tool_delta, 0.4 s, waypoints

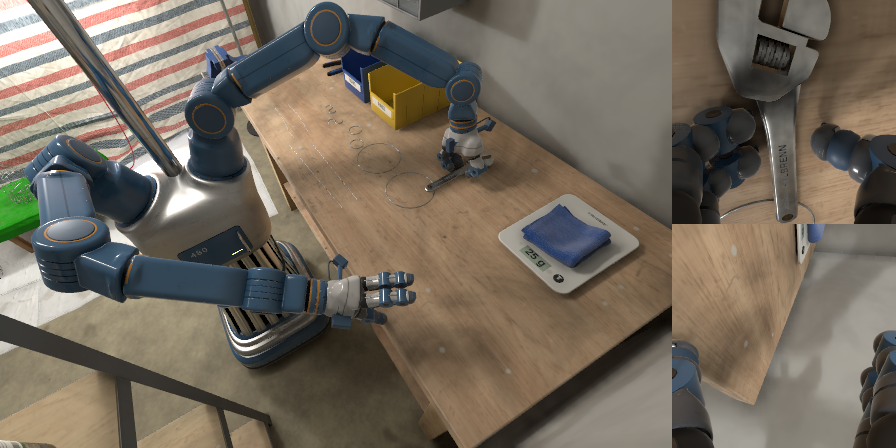R 15 554 226, 95 32 -4, 32 -95 -1, 115, tips 0 -71 116, 15 71 117, -15 70 117. L 238 623 610, 10 98 -18, 46 -20 -86, 34, tips 0 29 108, 15 -27 109, -15 -27 109. Camera 642, -12 80 59, 99 14 0

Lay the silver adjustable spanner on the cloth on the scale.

R500500501t500500500i500500500m500500500 L500500502499500500497t500497500i500502500m500503501
